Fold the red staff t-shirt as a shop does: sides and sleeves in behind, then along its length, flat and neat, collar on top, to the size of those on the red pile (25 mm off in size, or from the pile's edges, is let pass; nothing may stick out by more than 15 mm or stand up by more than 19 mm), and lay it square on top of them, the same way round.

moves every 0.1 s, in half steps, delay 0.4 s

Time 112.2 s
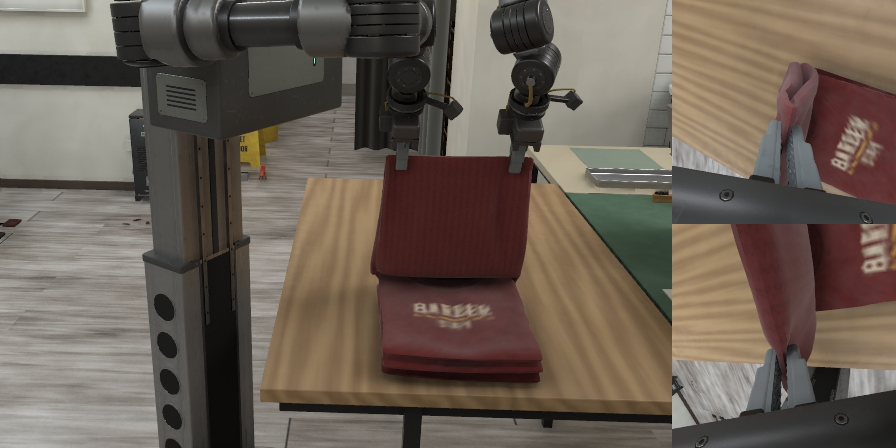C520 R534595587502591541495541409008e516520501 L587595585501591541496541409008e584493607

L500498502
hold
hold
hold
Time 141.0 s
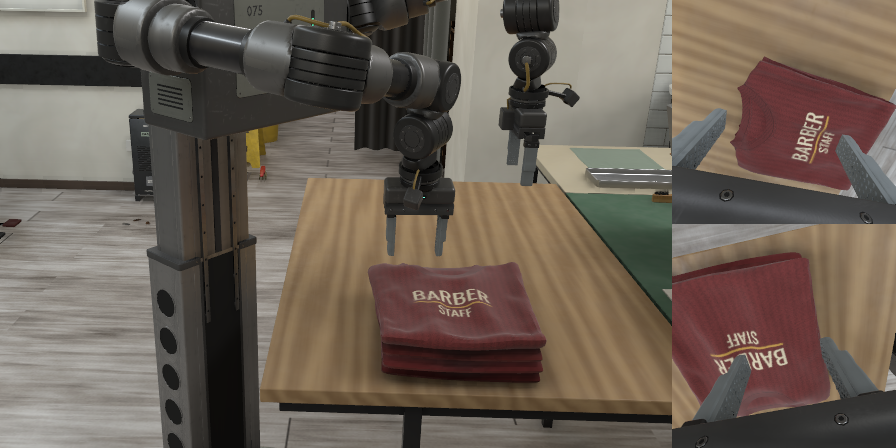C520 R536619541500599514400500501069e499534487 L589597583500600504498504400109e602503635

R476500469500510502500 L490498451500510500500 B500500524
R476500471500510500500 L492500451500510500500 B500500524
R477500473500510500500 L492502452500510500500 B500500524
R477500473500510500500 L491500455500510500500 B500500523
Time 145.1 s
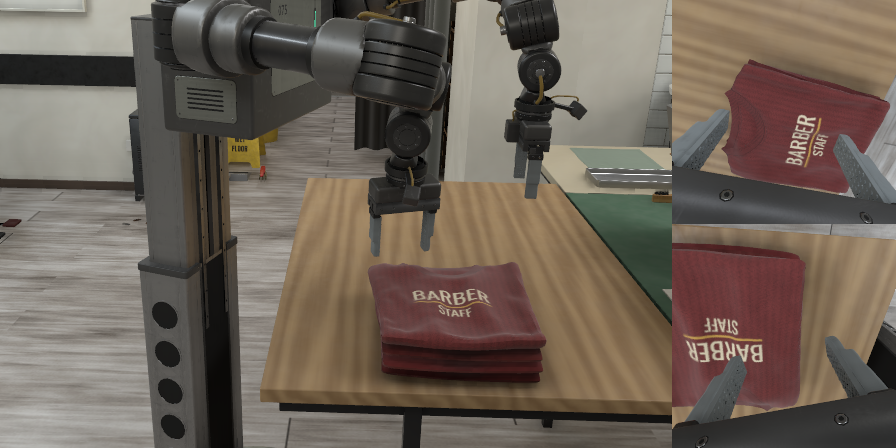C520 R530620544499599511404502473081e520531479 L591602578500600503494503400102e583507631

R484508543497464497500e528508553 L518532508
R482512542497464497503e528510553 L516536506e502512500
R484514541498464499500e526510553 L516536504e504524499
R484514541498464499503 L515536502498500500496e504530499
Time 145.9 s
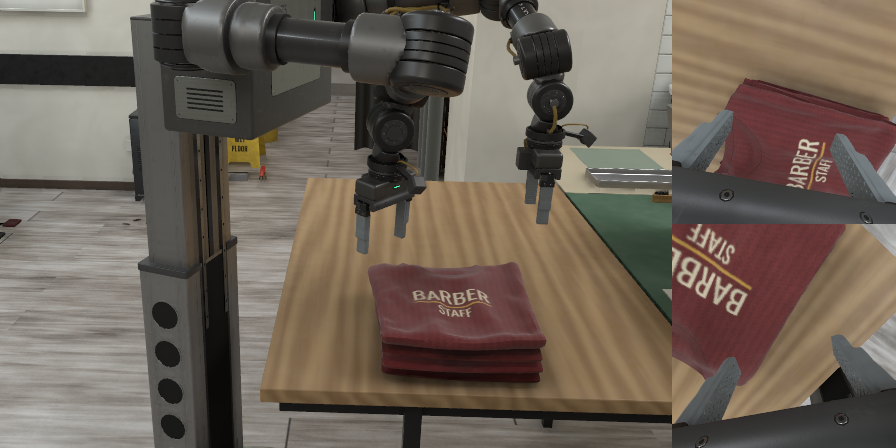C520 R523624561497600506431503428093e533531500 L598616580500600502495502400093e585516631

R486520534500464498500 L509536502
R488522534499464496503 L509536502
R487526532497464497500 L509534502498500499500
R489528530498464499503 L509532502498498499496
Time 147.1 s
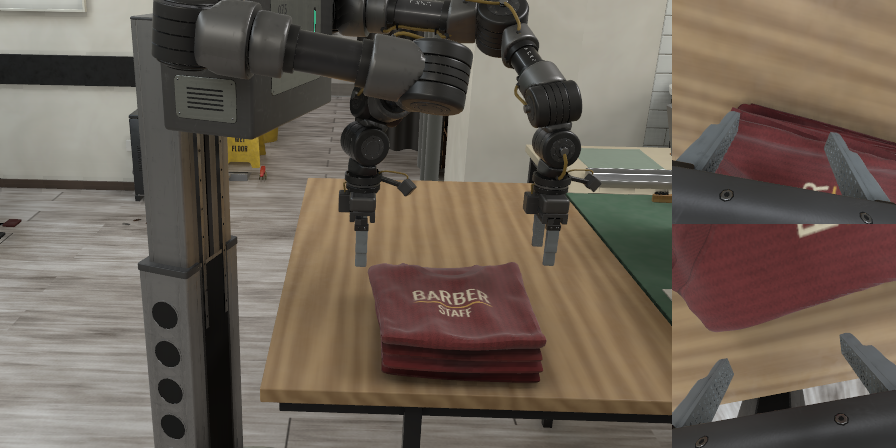C520 R516638582500600500495500400105e539544531 L604638582500600500496500400085e585533629

hold
hold
hold
hold
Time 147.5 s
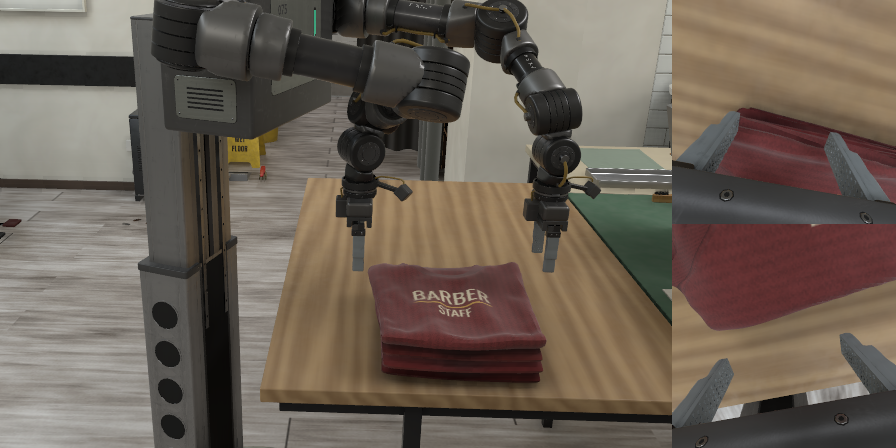C520 R515641584500600500495500400105e539547534 L605641582500600500496500400085e585536629

R500504502500500500495 L500506502500500500503
R501508504500500500488 L500512502500500500496
R499512504 L499516502
R500514506500500500493 L501516504500500500491
R500516506 L499518504
R500516506500500500494 L499520504
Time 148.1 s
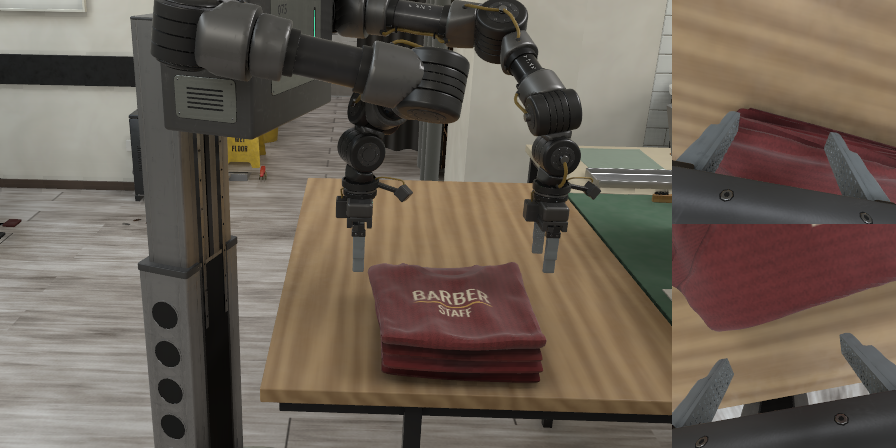C520 R515641584500600500495500400098e539547534 L605641582500600500496500400085e585536629

R500516506 L499520504
R501516506500500500494 L501520504500500500496
R501518506 L501520504
R501518506500500500497 L499520504
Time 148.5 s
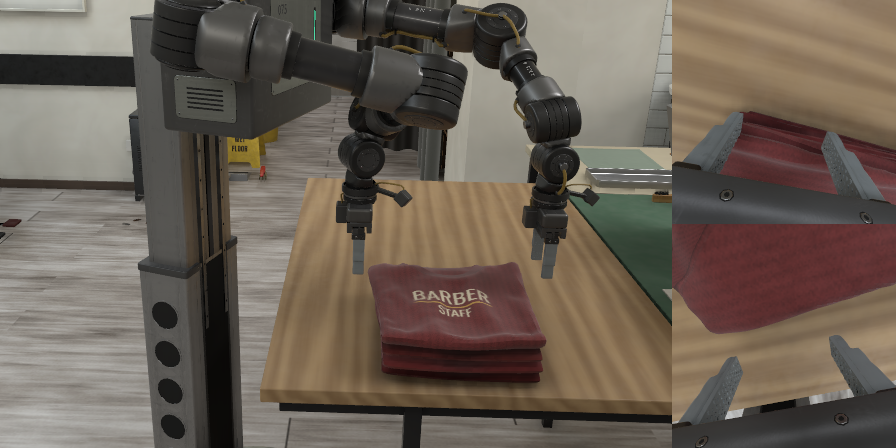C520 R515644585500600500495500400081e538550535 L605645583500600500496500400079e584539629

R501516506 L499520504
R501516506 L501520504
R503516505 L501518504
R507514502 L499518502
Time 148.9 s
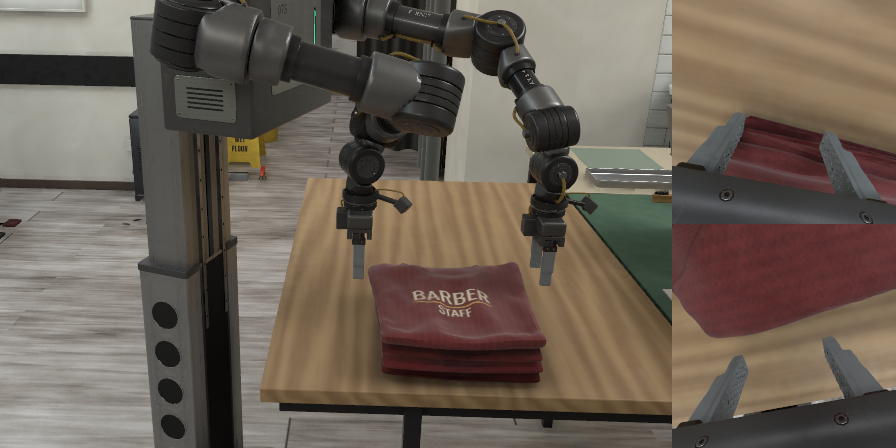C520 R515648586500600500495500400071e538553536 L605649584500600501496501400075e584542628

R511512501 L494518501
R515512500502500500503e496514491 L490516502
R515512500e493520487 L484512502
R515510500e493520489 L482508501e499510513
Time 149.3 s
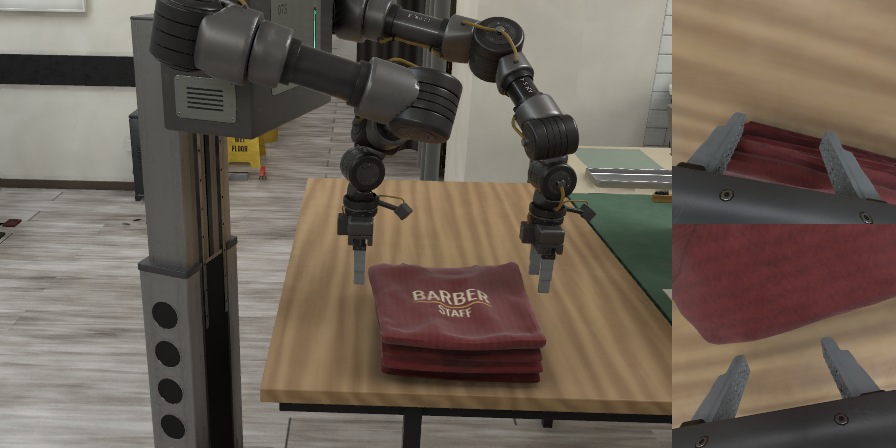C520 R516651588500600500495500400071e537556537 L605654585500600500496500400075e583545628

R515506500500500500495e496510493 L482502501
R514506499e497506497 L482500502
R512506499500500500494 L484498502
R512506499 L484498500
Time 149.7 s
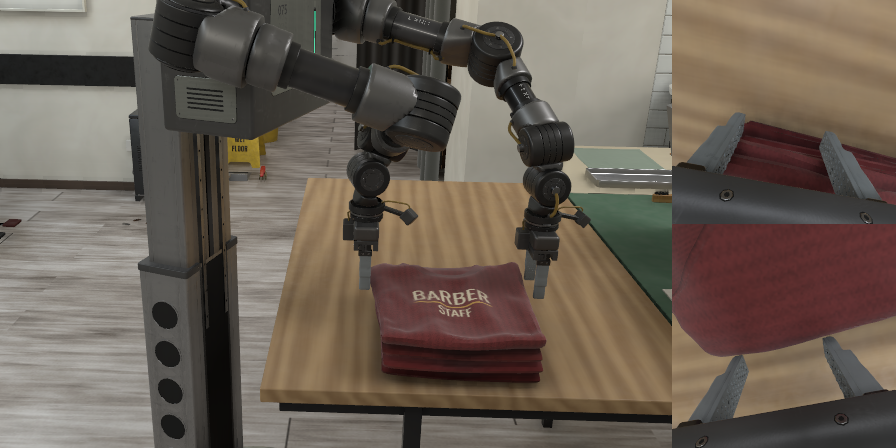C520 R519654588500600500495500400074e536558536 L603657585500600500496500400075e583548628

R510504499 L485496500500500500497
R510502499 L488494501
hold
hold
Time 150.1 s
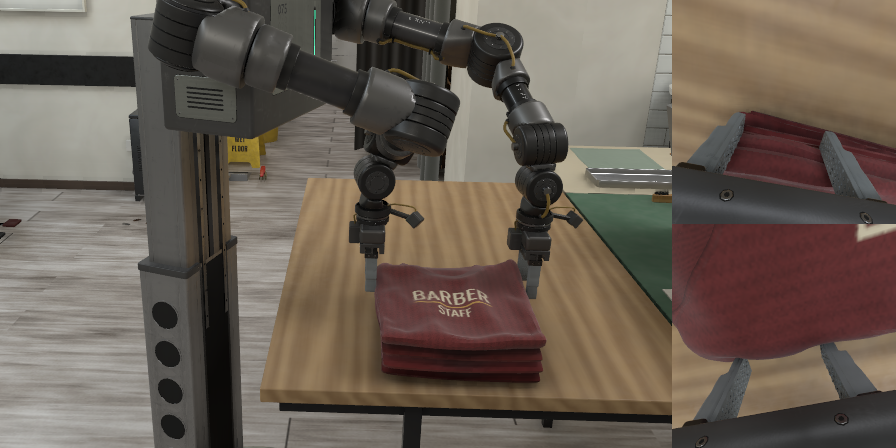C520 R522655588500600500495500400068e535560534 L599657585500600500496500400075e583548630

R504500501500500498505
hold
hold
R504502499500502498496 L498502499498500500505
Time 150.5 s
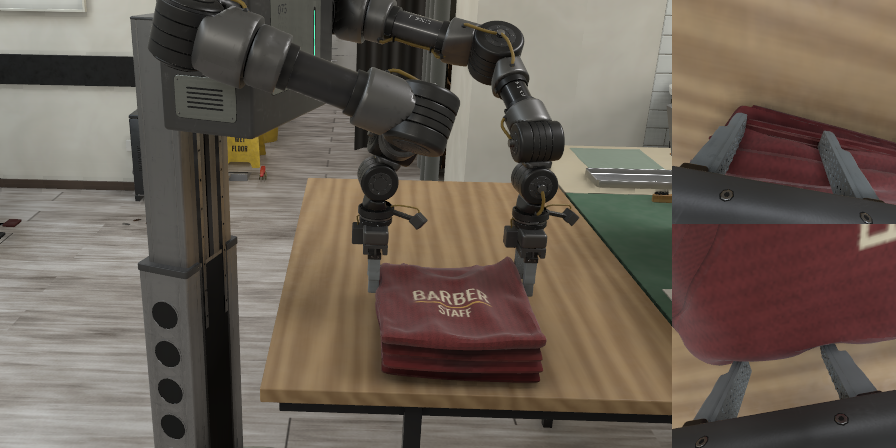C520 R523656588499600500496500400068e535560534 L597656586501600500495500400072e584547631

hold
hold
L500504500500500500497
hold
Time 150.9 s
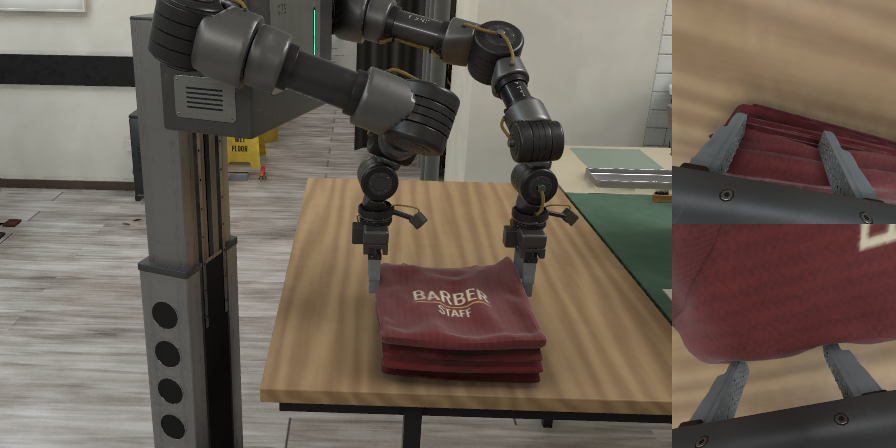C520 R523656588500600500496500400073e535560534 L597656586500600501495501400072e584547631

R502500500 L502502500
R494500500 L510500499
R485498500 L518498498
R480494501 L522494498
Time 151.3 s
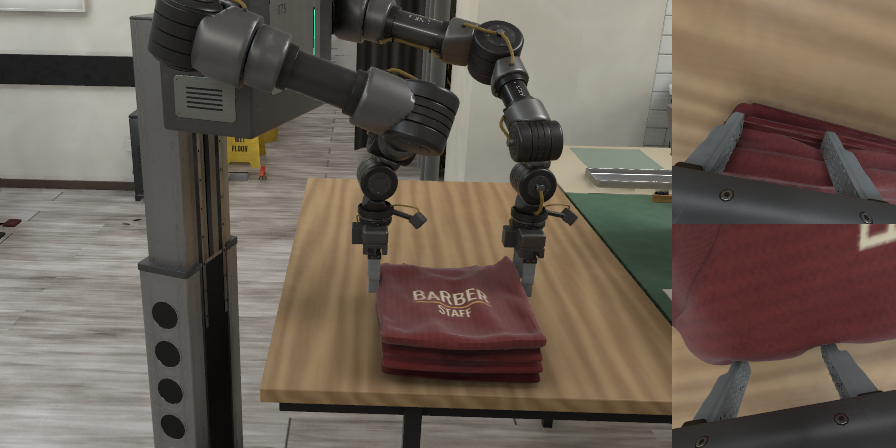C520 R523656588500600500496500400069e535560534 L597656585501600500495500400077e584547631

R476490502 L522488498
R478486502 L520484499
R484484500 L514482499
R489480499 L510480499
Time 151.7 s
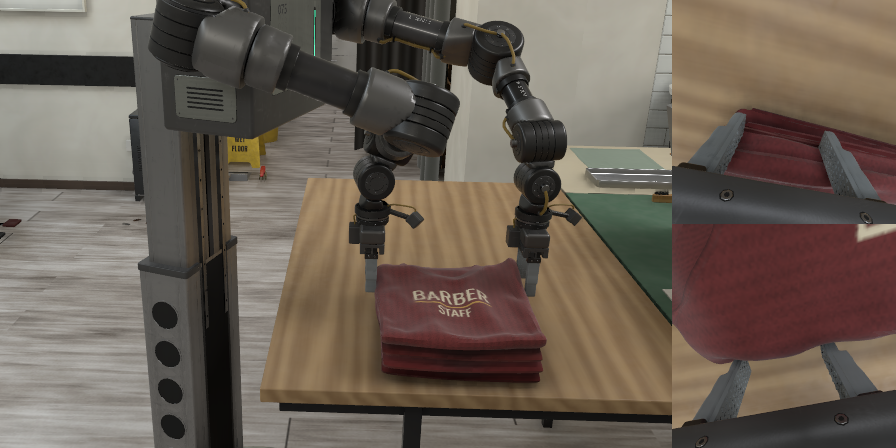C520 R521655588500600500495500400069e535560534 L599655585500600500495500400074e584547631

R489476499 L510476499
R491472498 L508472498
R493470498 L505468497
R495470497 L503468495
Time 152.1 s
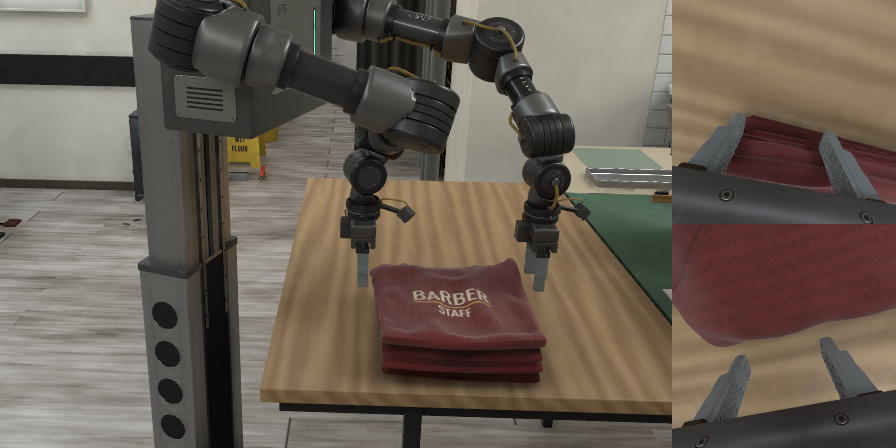C520 R517652588501600500495500400069e535559535 L603652585500600500495500400074e584546630

R495470497 L503470495
R497472497e509468504 L501472496
R499476496e509466504 L501476498
R500486498e505478505 L500486500
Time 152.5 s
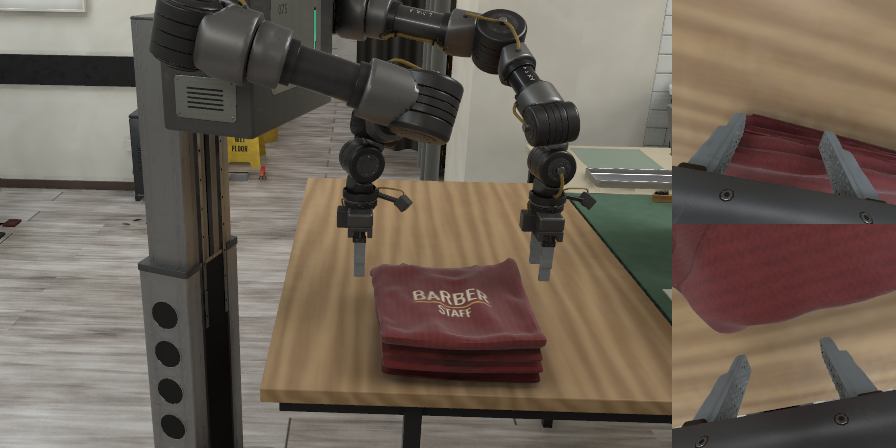C520 R515646587500600500495500400069e537556536 L605646585500600500495500400074e585542631

R498494500
hold
hold
hold
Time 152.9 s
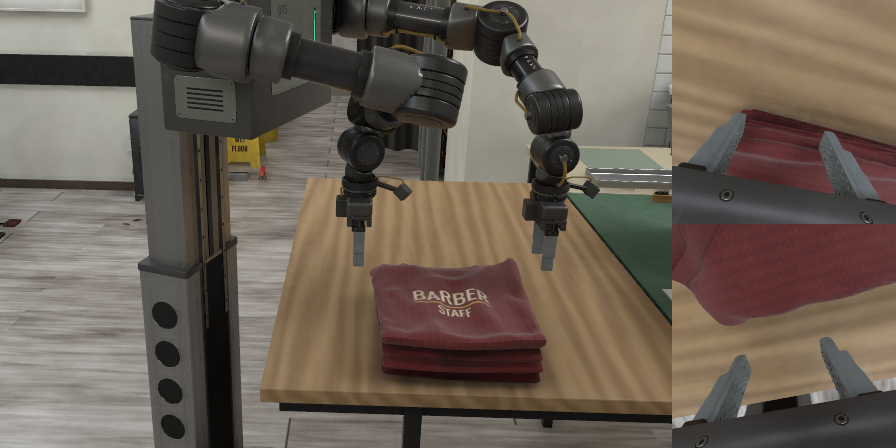C520 R515641587501600500495500400069e538550536 L605641584500600500495500400074e585538632

R500500500 L500500498
L501500498
hold
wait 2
R510486498500500500506 L494486501500500500504
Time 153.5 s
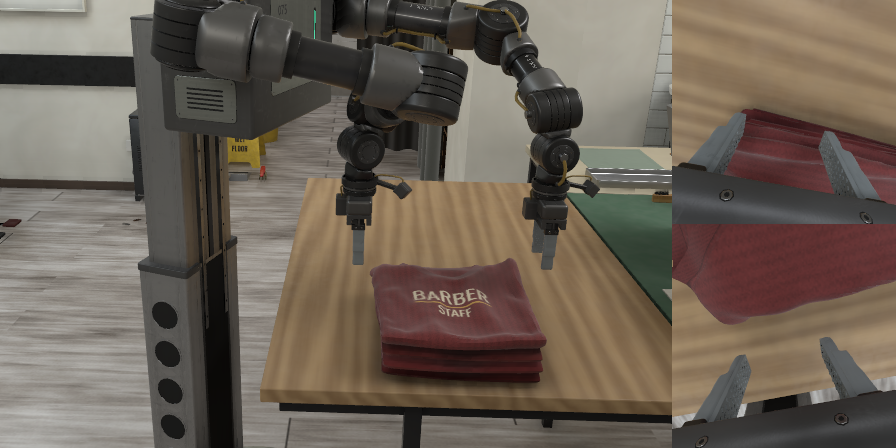C520 R515640587500600500495500400069e539549536 L605641584500600500495500400074e586537632

R519470495500500500513 L491470504500500500511
R527458491e510440489 L489458505
R531454490500500500508e510424491 L487452507500500500513
R534448489 L484448508
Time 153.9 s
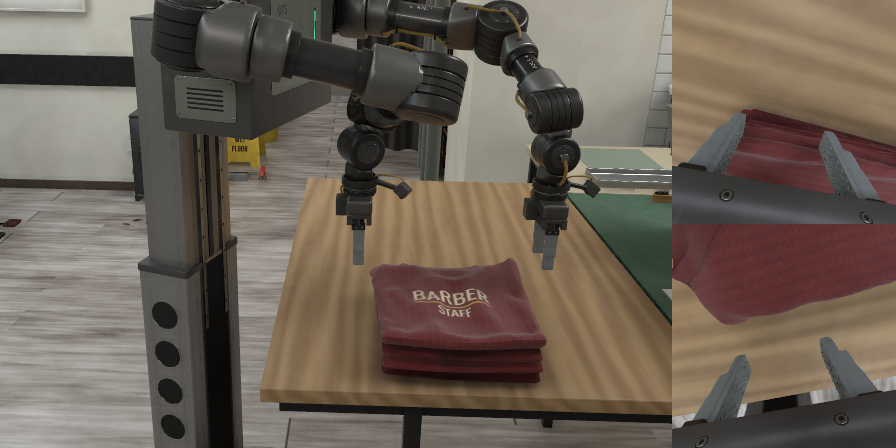C520 R515640587500600500495500400069e539549536 L605640584500600500495500400074e585537631

R534444489500500502508 L484444508500500502507
R538442488 L483442506
R538442488500500500507 L483442506500500500507
R536446489 L484446508
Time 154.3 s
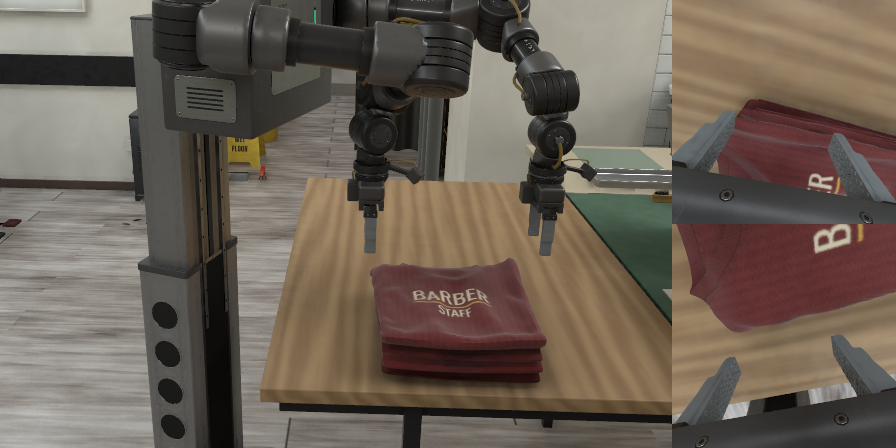C520 R521631585501600500495500400090e540538534 L603631585501600500495500400092e587532635

R532450490500500500505 L485450508500500502504
R529456491 L487456507500500502500e498464509
R523466492e494456493 L491466504
R513480495 L492480502
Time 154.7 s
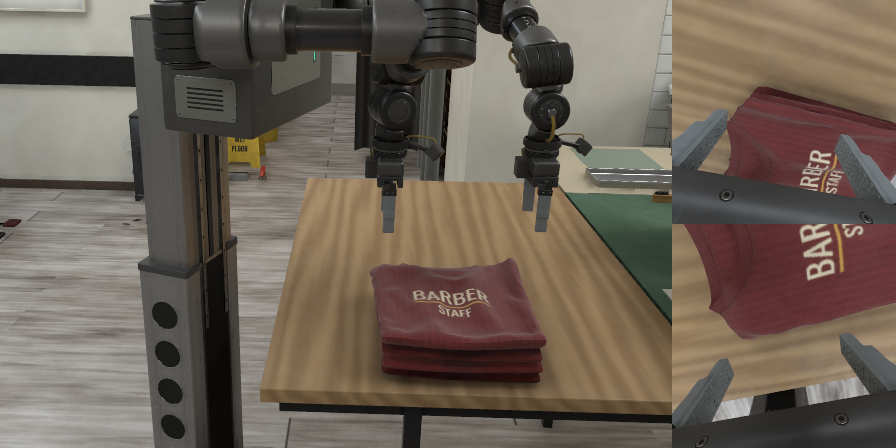C520 R529619582500600500495500400105e540526529 L599619586501600500495500400106e588523639

hold
hold
hold
hold
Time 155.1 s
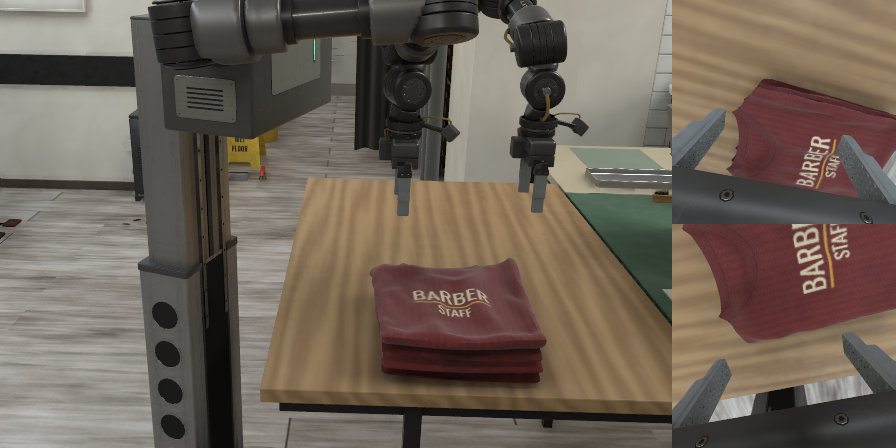C520 R535611581500600500495500400110e539517526 L597611588500600500495500400110e588516642

L491506488
L479514474
L472520462
L468524456
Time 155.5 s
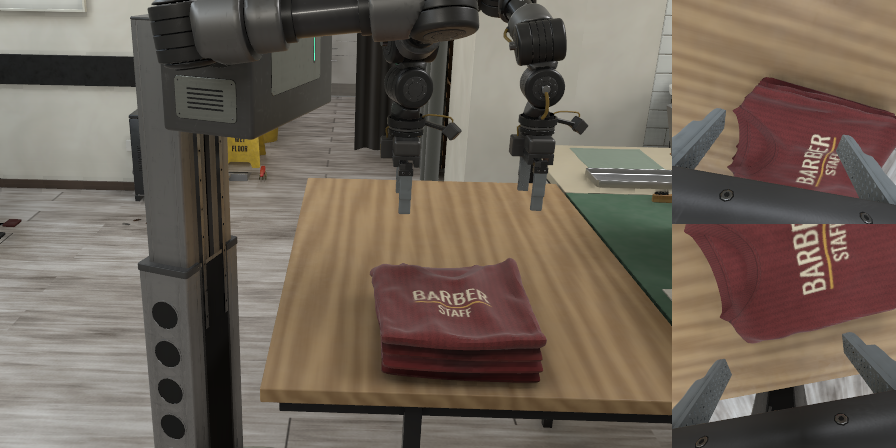C520 R535610581500600500495500400110e539516526 L596611588500600500495500400110e588516642

L466524455
L466524457
L470520462
L476516469
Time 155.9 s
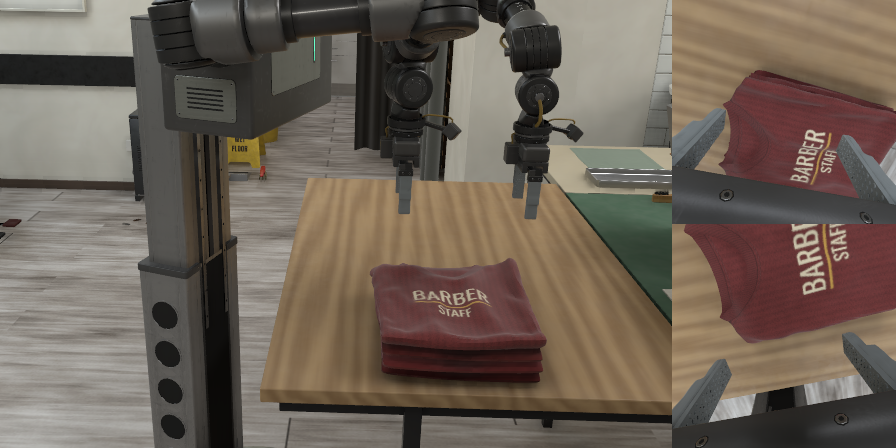C520 R535610581500600500495500400110e539516526 L592614582500600500495500400110e587518638

L485510483
hold
hold
hold
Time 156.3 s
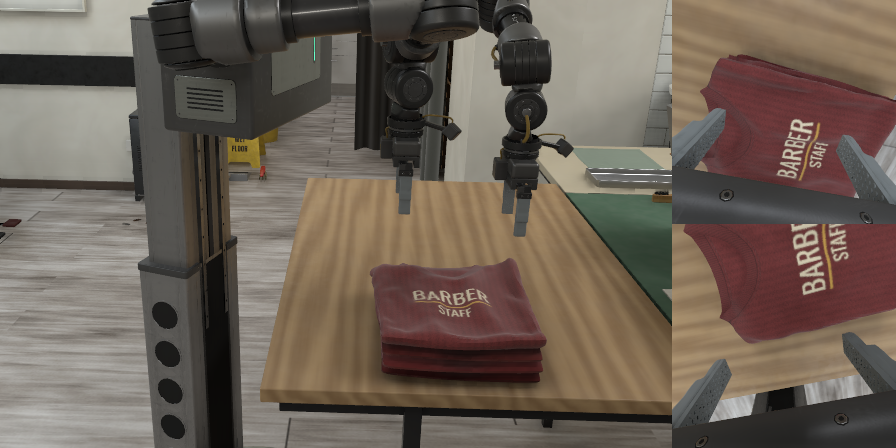C520 R535610581500600500495500400110e539516526 L586619573500600500495500400110e585522629

hold
L503504505500500500494
L507510513500500500484
L511514520
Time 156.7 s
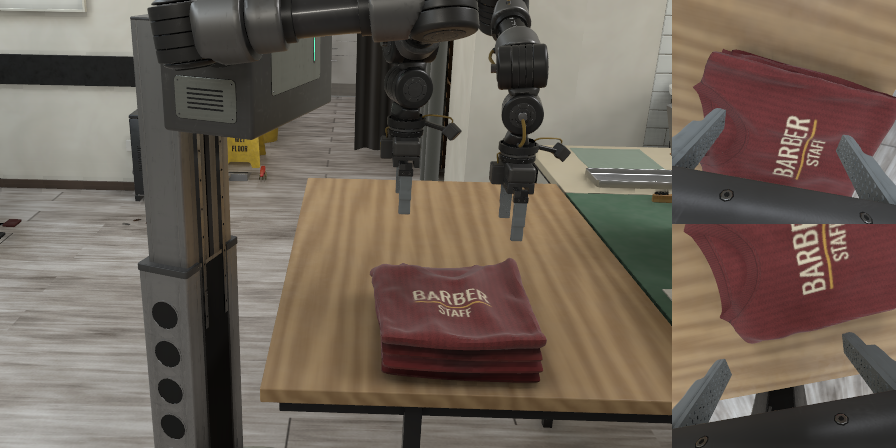C520 R535610581500600500495500400110e539516526 L584620572500600500495500400110e584523627

L514518523500500500489
L517522527
L518524529500500500488
L518528529
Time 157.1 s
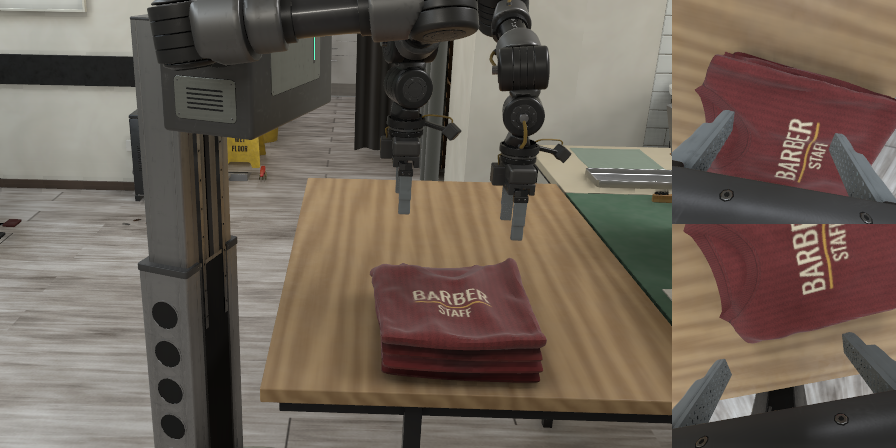C520 R535610581500600500495500400110e539516526 L586621574500600500495500400094e585524628

L518530529500500500491
L517532525e506516515
L515534525500500500494e505514511
L513534519
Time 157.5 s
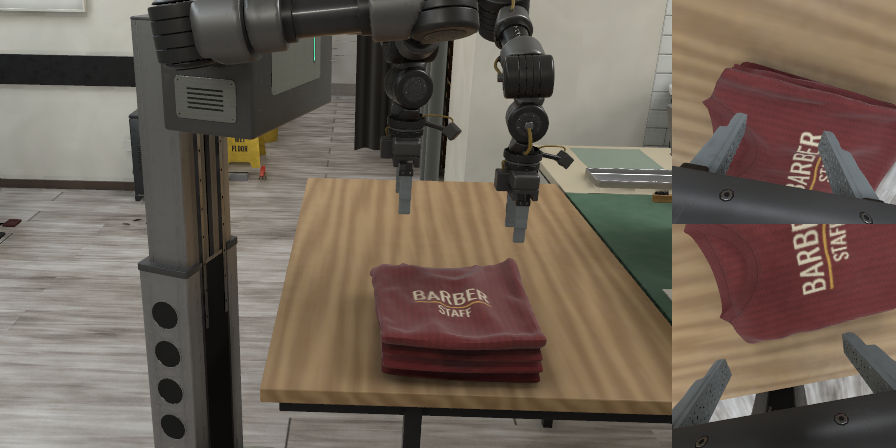C520 R535610581500600500495500400110e539516526 L589626579500600500495500400072e586527632

R500500500 L510536516500500500497
L507538511
L506538507
L505538505500500498500
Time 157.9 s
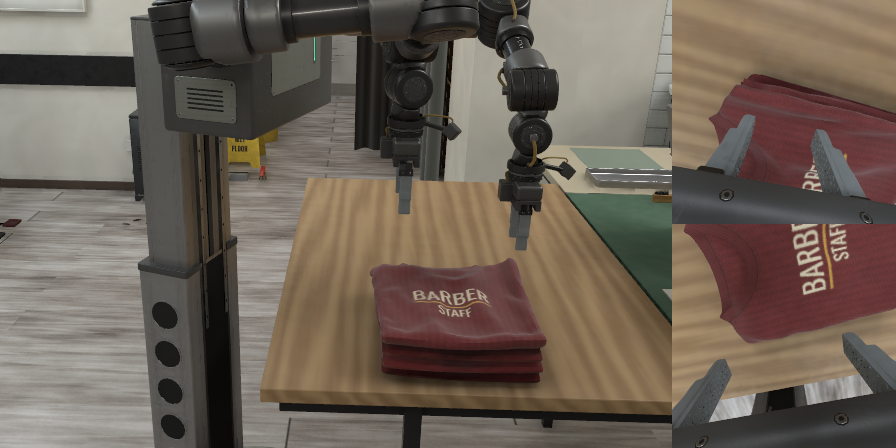C520 R535610581500600500495500400110e539516526 L593633585500600500495500400057e587530636

L503538503
L500536502
L498534500500500500503
L494530500
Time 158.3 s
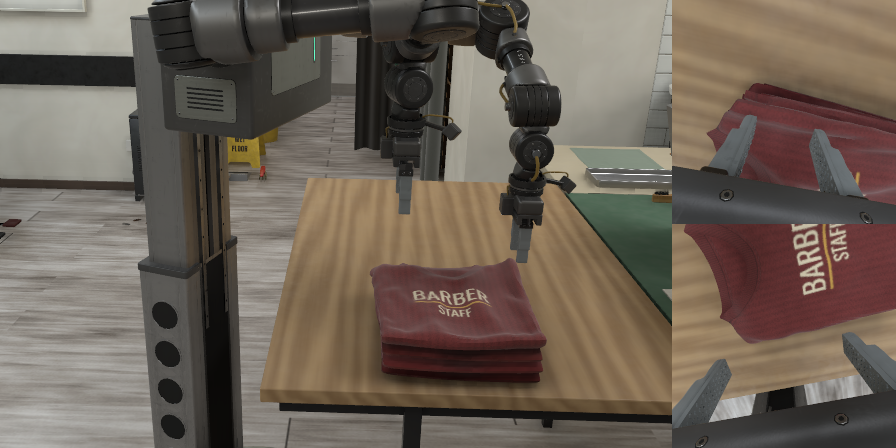C520 R535611581500600500495500400110e539516526 L594641587499600500495500400054e587535637

L492528502
L492524502500500500495
L490522501
L490518501
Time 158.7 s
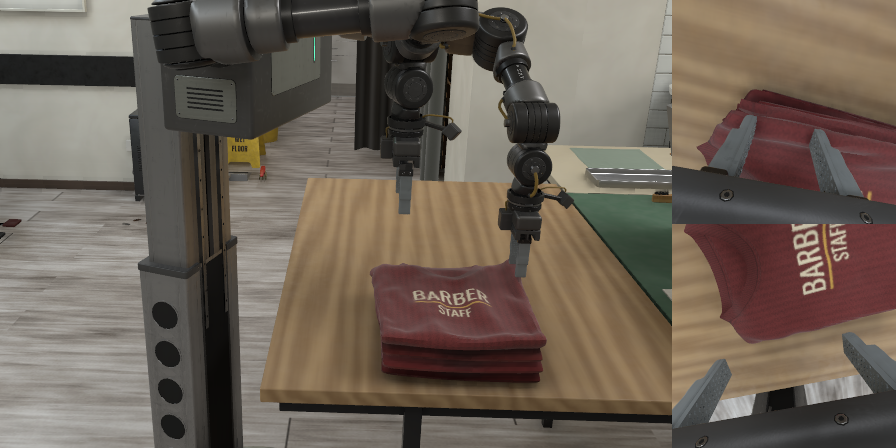C520 R535611581500600500495500400110e539516526 L594648587500600500495500400056e586541636

L494514500
L496510501
hold
hold
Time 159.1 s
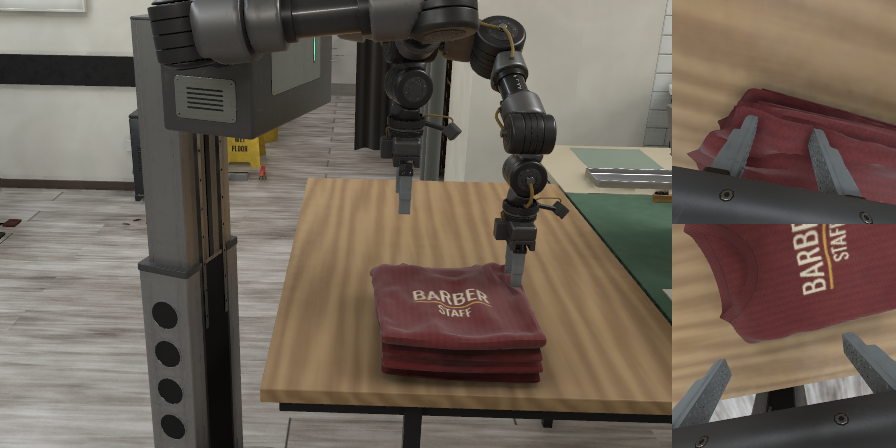C520 R535611581500600500495500400110e539516526 L592653587500600500495500400052e585545635

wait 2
L496494501
L498482500
L500468500
L502456500500500500507
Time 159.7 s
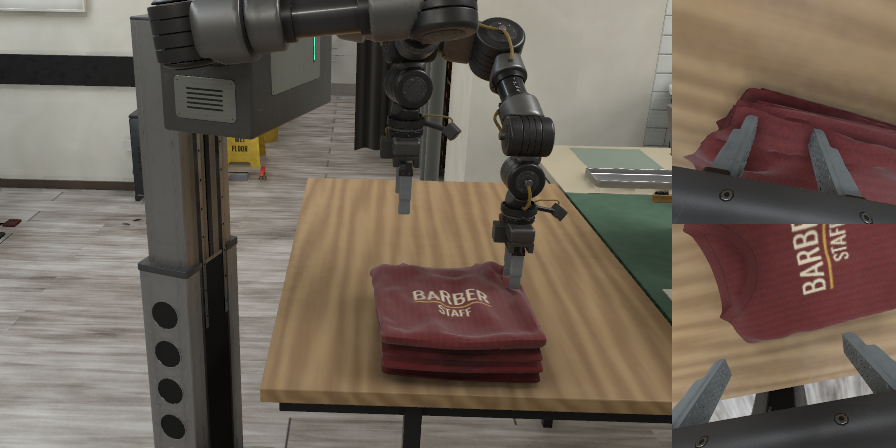C520 R535611581500600500495500400110e539516526 L592654587500600500495500400052e585546635

L502448500
L500446500500500500521
L500444502e506454509
L502444501500500500523
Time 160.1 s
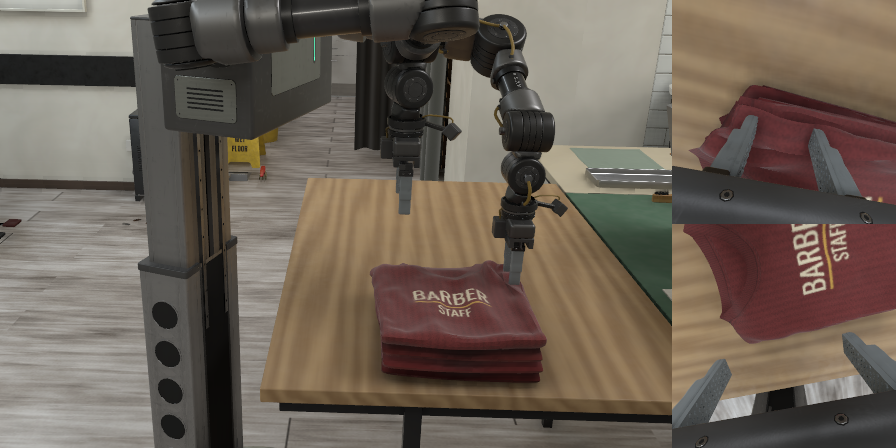C520 R535611581500600500495500400110e539516526 L592650587500600500495500400052e586544636

L502448501
L500454502500500500521
L500460502
L502468501
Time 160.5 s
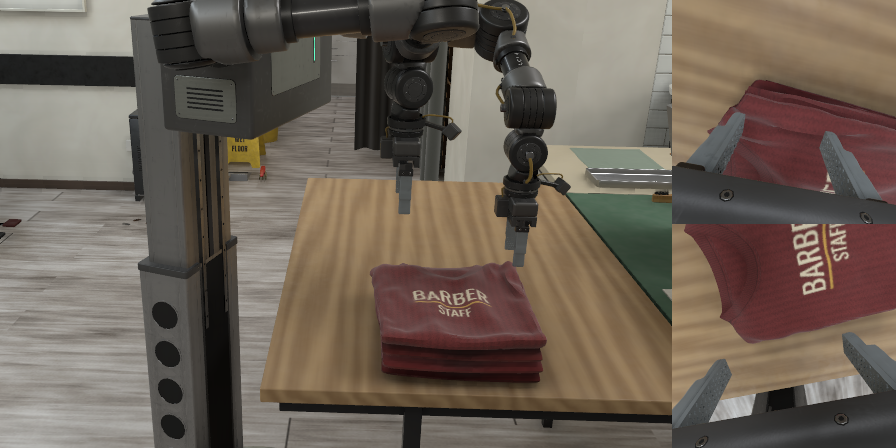C520 R535610581500600500495500400110e539516526 L592639587500600500495500400075e587535638

L500484500
hold
hold
hold
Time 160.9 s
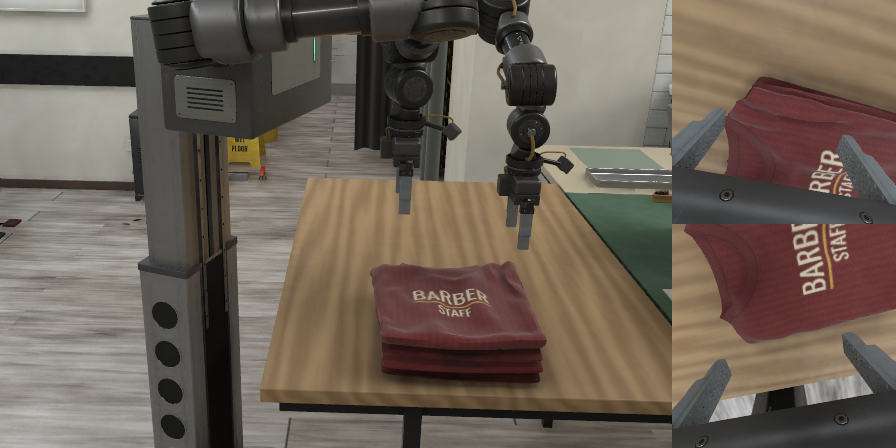C520 R535611581500600500495500400110e539516526 L593629588501600500495500400110e588528640

L494484483
L486470462
L482458447
L479456441
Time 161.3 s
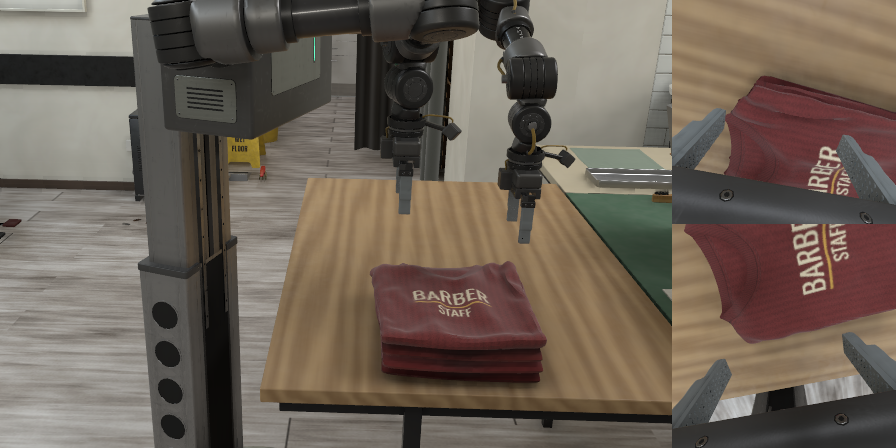C520 R535611581500600500495500400110e539516526 L593627588500600500495500400110e588527640

L481456443
L484464454
L492480475
L498492492
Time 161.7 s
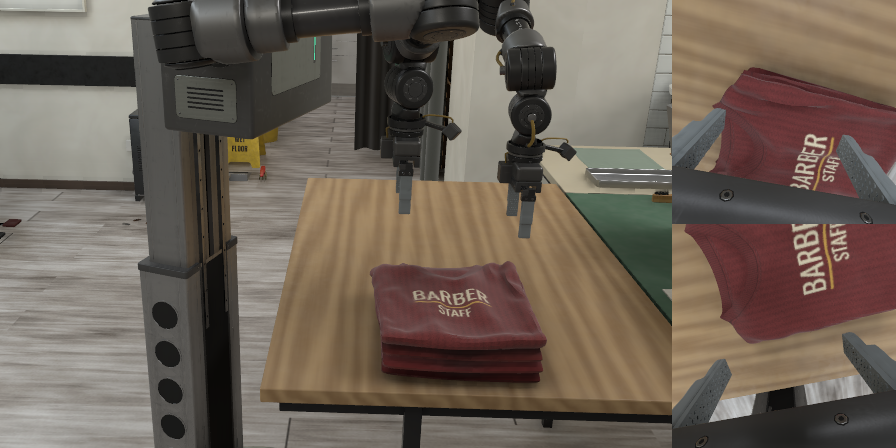C520 R535611581500600500495500400110e539516526 L590621580500600500495500400110e587524635

hold
hold
R496504499 L501504504500500500494
R489508497500500500494 L502508510500500500486
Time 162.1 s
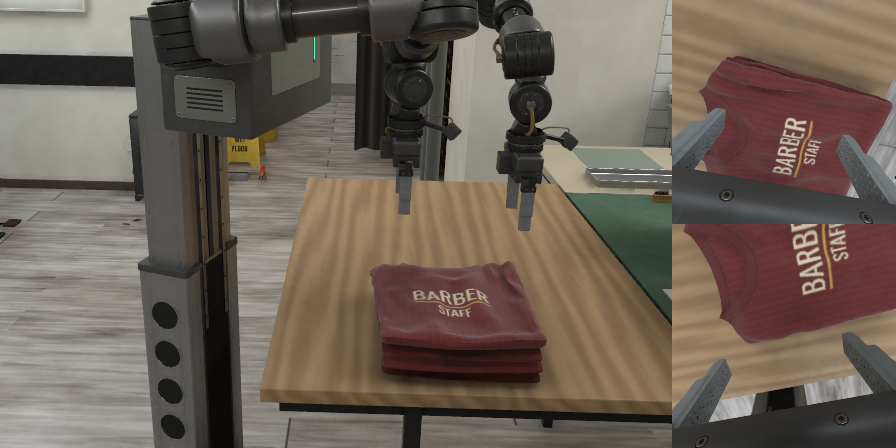C520 R535611581500600500495500400110e539516526 L587614572500600500495500400110e584520627

R485512498 L504512516
R485514498500500500491 L507514519500500500490
R483518496 L508518523
R480520495500500500495 L508520523500500500488
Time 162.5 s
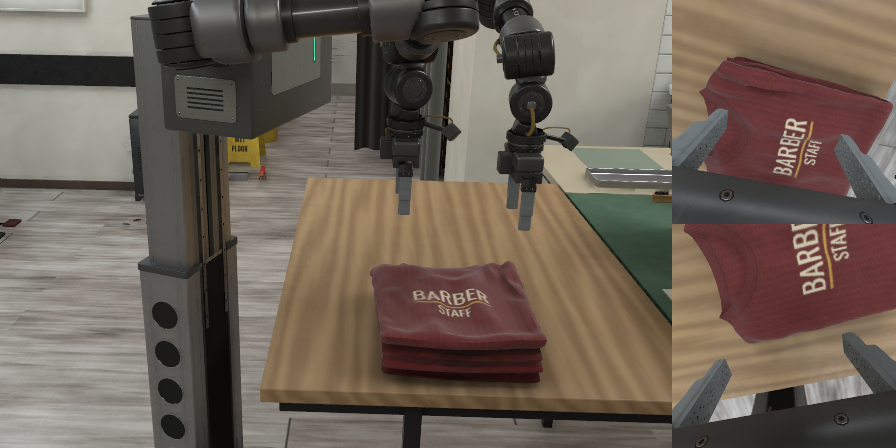C520 R534611581500600500495500400110e539516526 L588615572500600500495500400099e584520627

R478522495 L506522523
R476524496500500500495 L508522525500500500489e504510516
R476526496 L509524527e504510517
R476528496500500500496 L509526527500500500489e504512517
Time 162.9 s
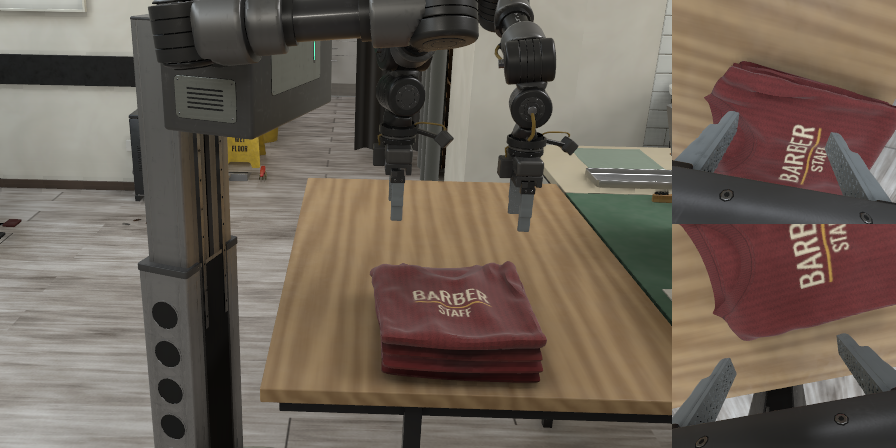C520 R531614580500600500495500400095e539519526 L589618577500600500495500400079e585522631

R478532495 L508528525
R478532495500500500496 L508528525500500500492
R478534495 L508530523
R480536495500500500497 L507530521500500500493
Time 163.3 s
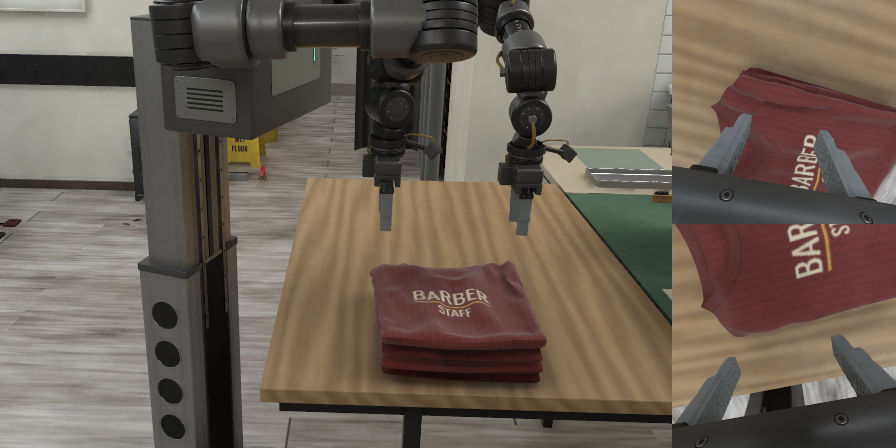C520 R526620579500600500495500400086e540523526 L591623582500600500495500400056e587524634

R483536496 L507532519
R485536498 L506532517500500500497
R487538497 L505532513
R489538497500500500497 L505530511
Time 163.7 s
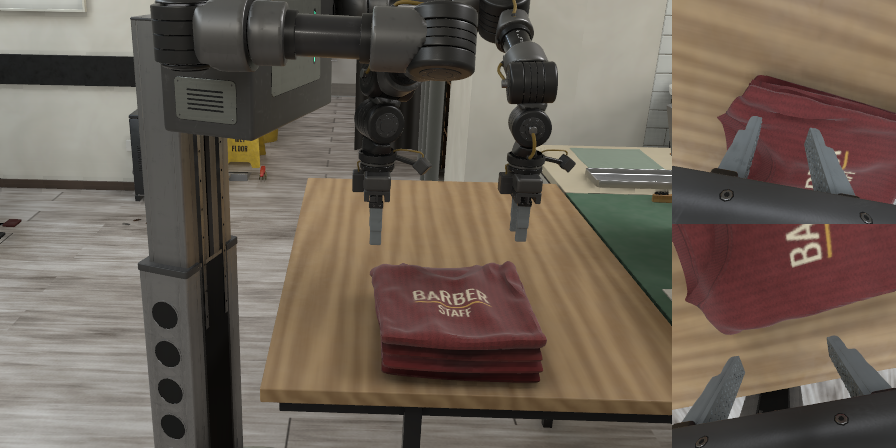C520 R521627578500600500495500400079e540530527 L593630587500600500495500400038e588528638

R491540498 L502532510
R491540498e495530505 L504532507500500500497
R491540498 L504532507
R496540499 L501530506
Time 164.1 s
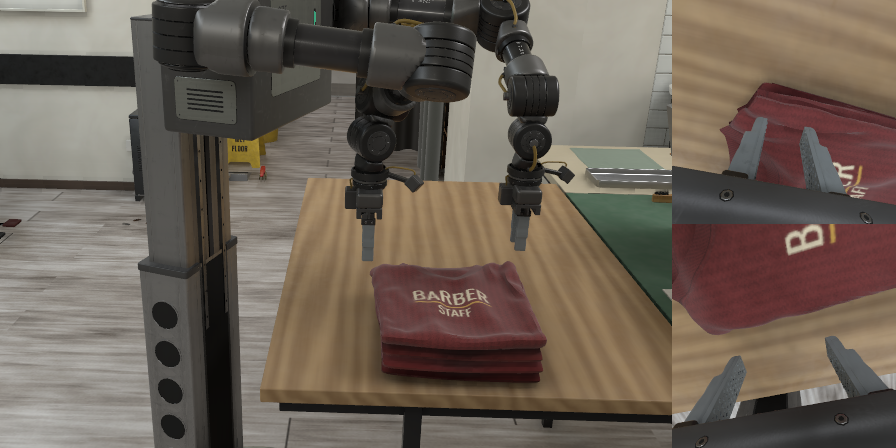C520 R519635577500600500495500400076e540538527 L594636590500600500495500400034e588532640

R496538499 L501528504
R500532498500500500503e490540492 L500526500
R510528498e487544483 L500526500
R516526500e488538485 L498526500
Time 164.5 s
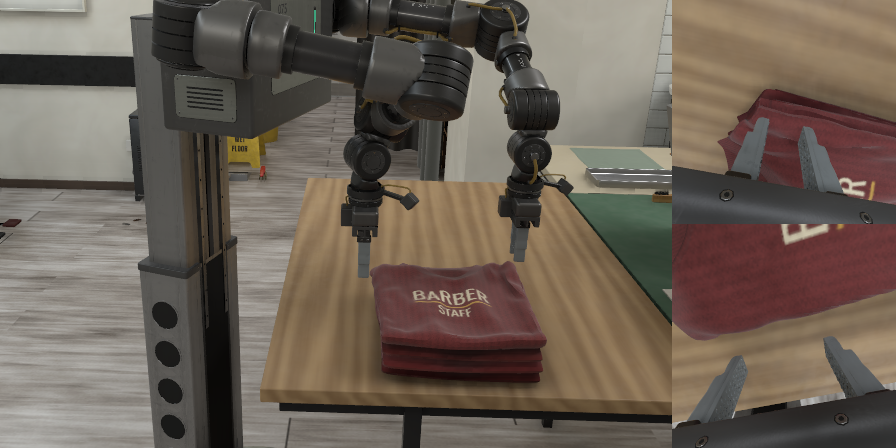C520 R517643577500600500495500400076e539544528 L595643592500600500495500400031e588537641

R520522499e494518491 L498522500
R522516498500500500496e497508495 L498520499
R520512499 L496518501
R518510499 L496516501
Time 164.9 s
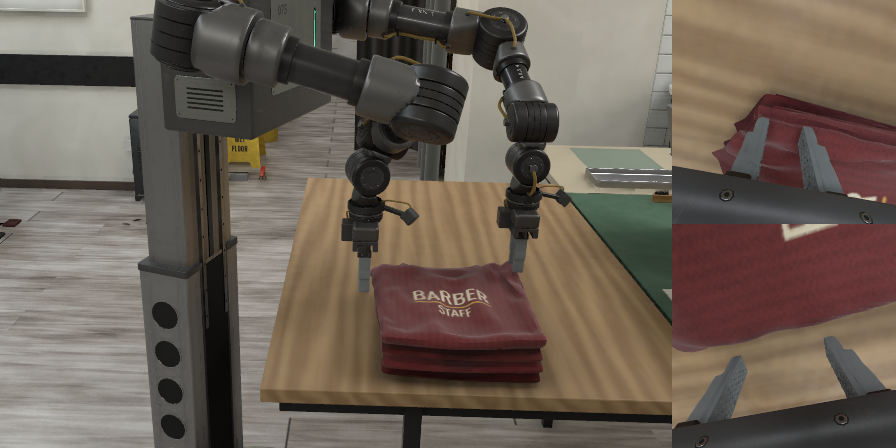C520 R518650577500600500495500400079e537553526 L595649592500600500495500400031e587541640

R516508500 L498514500
R512504499 L498512500
R508502500
hold
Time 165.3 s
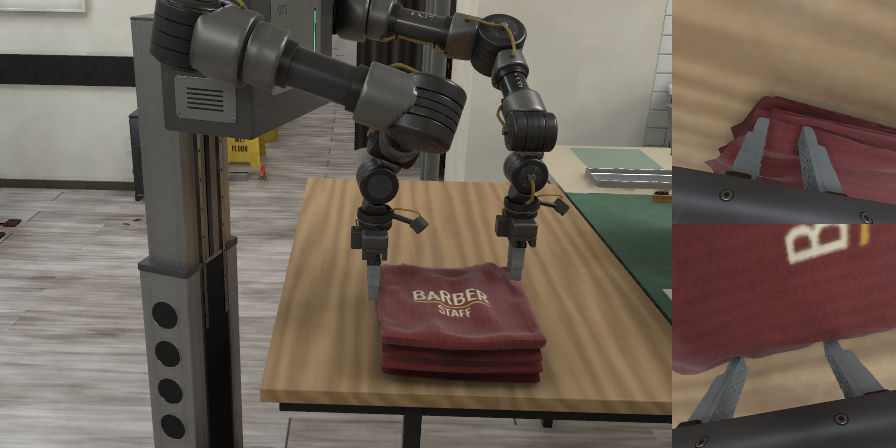C520 R522654576499600500495500400075e536556524 L594653592500600500495500400031e586545639

L498508500
hold
hold
R496502499 L496498501
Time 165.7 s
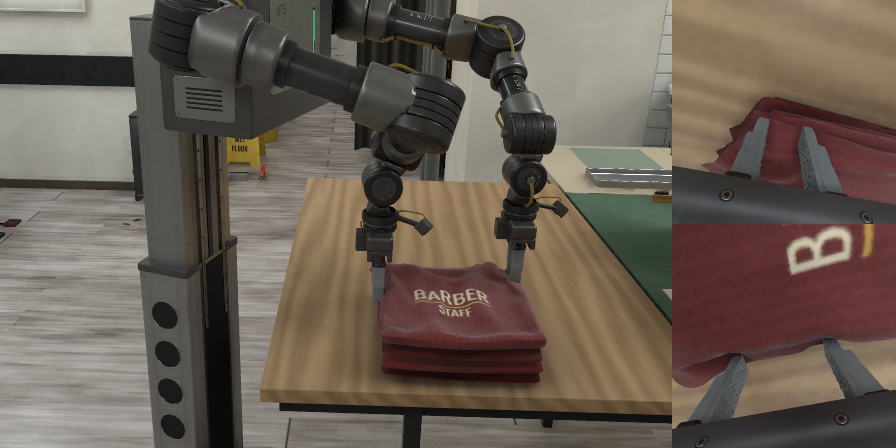C520 R524654576500600500495500400075e535556524 L594654592500600500495500400031e586546639

R490500501 L496486501
R484498500 L498476500
R482496501 L500470498
R480492501 L497466497
R480490501 L493468496
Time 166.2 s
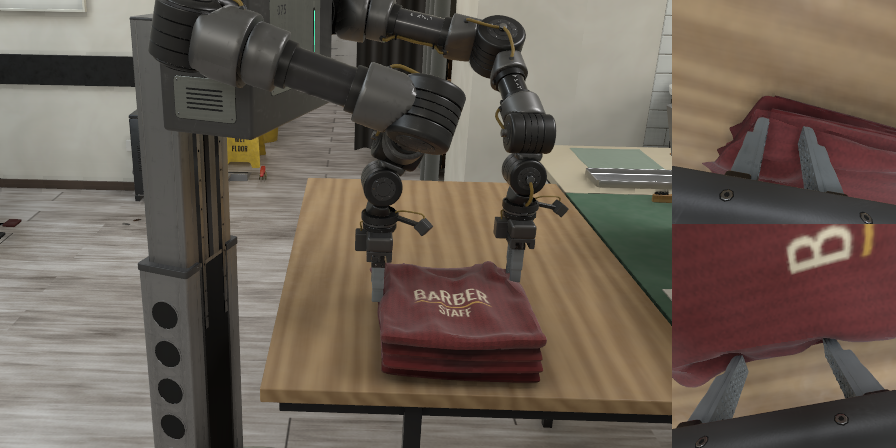C520 R524655576500600500495500400075e535556524 L594653592500600500495500400031e586546639

R482488501 L490470492
R486486501500500500505 L486474487500500500503
R488480503 L476474479
R488474503500500500504 L464476470500500500507e496480476
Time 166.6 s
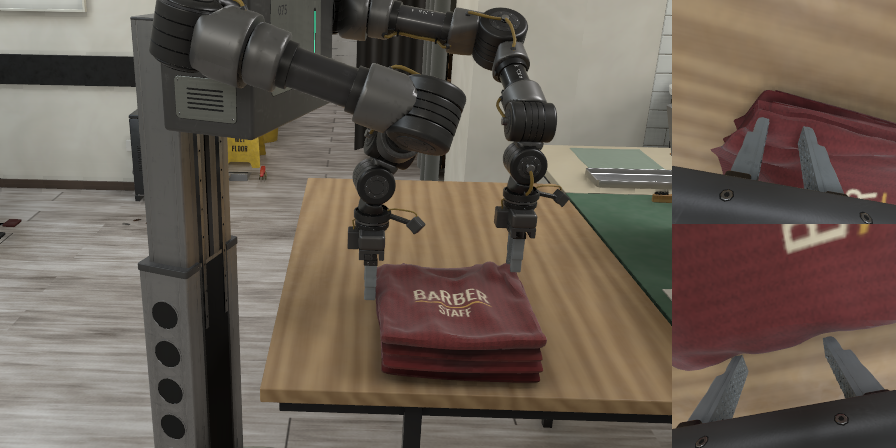C520 R520653576500600500495500400075e535557524 L593647592500600500495500400031e587542640

R488472503 L455480462
R492470500 L451484461500500500504
R496470499500500500503 L451494463
R499470502500498500509 L454504466
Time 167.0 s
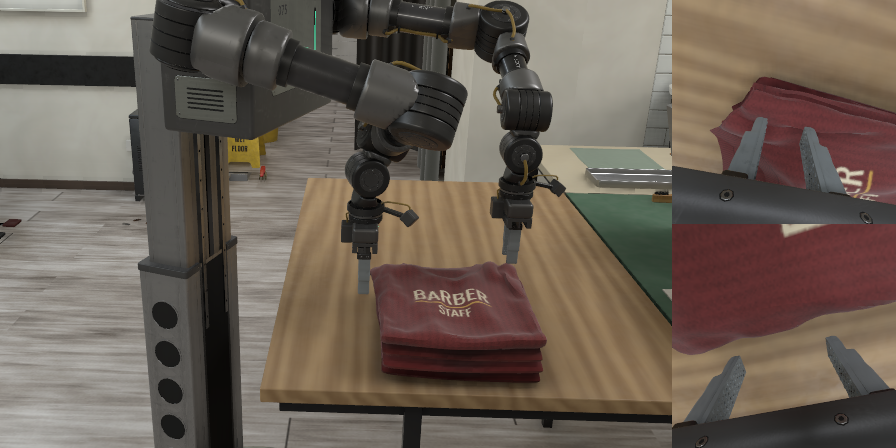C520 R517650577500600500495500400080e536555525 L589641588500600500495500400038e587538639

R501472504 L452514467
R500472502498500500506 L455520468500500502504
R498472500 L465524476
R499474502500500500506 L477526483
